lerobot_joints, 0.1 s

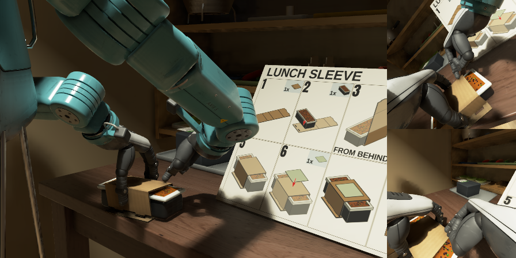R joints 50 -11 -81 28 116 -51 -44, 360 146 62, -59 27 -76, 42 91 0, 0, tips 21 44 80, 18 46 124, 6 44 74. L joints -7 9 -44 106 -44 -93 90, 302 152 43, 7 8 -99, -67 -73 -11, 72, tips 15 -4 126, 21 -91 126, 4 -92 125. Torso joints 404. Base. Camera 237 -647 310, 21 96 -19, 98 -22 -1
{"right_j1.pos": 50.5, "right_j2.pos": -10.5, "right_j3.pos": -80.5, "right_j4.pos": 28.4, "right_j5.pos": 116.0, "right_j6.pos": -51.2, "right_j7.pos": -44.3, "right_grip.pos": 0, "right_thumb_x.pos": 20.8, "right_thumb_y.pos": 43.8, "right_thumb_z.pos": 80.3, "right_index_x.pos": 17.6, "right_index_y.pos": 45.6, "right_index_z.pos": 123.7, "right_middle_x.pos": 6.0, "right_middle_y.pos": 43.5, "right_middle_z.pos": 74.5, "left_j1.pos": -7.0, "left_j2.pos": 8.6, "left_j3.pos": -43.8, "left_j4.pos": 105.6, "left_j5.pos": -44.4, "left_j6.pos": -92.9, "left_j7.pos": 89.9, "left_grip.pos": 75, "left_thumb_x.pos": 15.2, "left_thumb_y.pos": -4.4, "left_thumb_z.pos": 125.7, "left_index_x.pos": 20.7, "left_index_y.pos": -90.8, "left_index_z.pos": 125.7, "left_middle_x.pos": 4.0, "left_middle_y.pos": -91.7, "left_middle_z.pos": 125.5, "t1.pos": 403.9, "forward.pos": 0.0, "left.pos": 0.0, "turn_left.pos": 0.0}

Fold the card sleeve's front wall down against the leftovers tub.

{"right_j1.pos": 50.2, "right_j2.pos": -11.7, "right_j3.pos": -80.1, "right_j4.pos": 25.5, "right_j5.pos": 116.2, "right_j6.pos": -51.8, "right_j7.pos": -46.1, "right_grip.pos": 0, "right_thumb_x.pos": 20.8, "right_thumb_y.pos": 43.9, "right_thumb_z.pos": 80.0, "right_index_x.pos": 16.7, "right_index_y.pos": 48.2, "right_index_z.pos": 124.6, "right_middle_x.pos": 5.7, "right_middle_y.pos": 43.7, "right_middle_z.pos": 74.9, "left_j1.pos": -6.4, "left_j2.pos": 9.6, "left_j3.pos": -42.6, "left_j4.pos": 107.6, "left_j5.pos": -39.7, "left_j6.pos": -93.4, "left_j7.pos": 88.4, "left_grip.pos": 58, "left_thumb_x.pos": 15.9, "left_thumb_y.pos": -25.7, "left_thumb_z.pos": 125.3, "left_index_x.pos": 20.7, "left_index_y.pos": -71.8, "left_index_z.pos": 124.7, "left_middle_x.pos": 4.1, "left_middle_y.pos": -80.7, "left_middle_z.pos": 124.5, "t1.pos": 404.4, "forward.pos": -0.2, "left.pos": 0.0, "turn_left.pos": 0.0}
